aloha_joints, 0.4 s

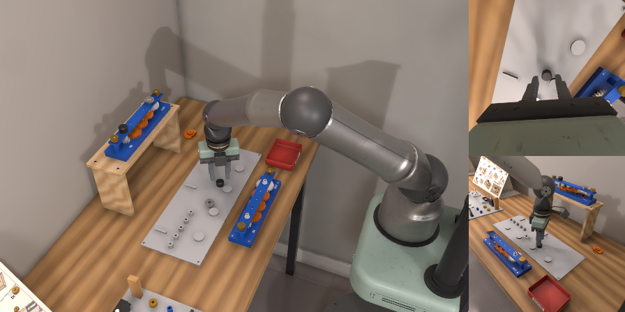R joints -38 48 -52 101 47 54 24, 567 12 40, 0 0 -100, -85 -53 0, 34. Torso joints 494. Camera 122 903 1025, 30 -67 -67, -92 -39 -2
[-0.657, 0.845, -0.900, 1.768, 0.813, 0.943, 0.422, 0.31, 0.494]

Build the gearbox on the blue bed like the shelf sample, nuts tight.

[-0.639, 0.871, -0.871, 1.772, 0.837, 0.911, 0.408, 0.31, 0.494]
